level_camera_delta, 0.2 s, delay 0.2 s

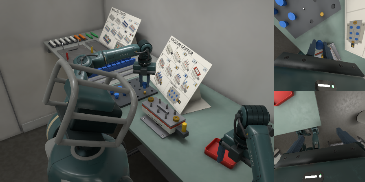R 296 621 512, 0 100 0, 57 0 -82, 110. L 37 692 1134, 1 100 0, 99 -1 -15, 23. Base. Camera 821, 0 54 84, 100 1 0

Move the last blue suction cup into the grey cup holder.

R500500500 L447530576501500500490 B500500500
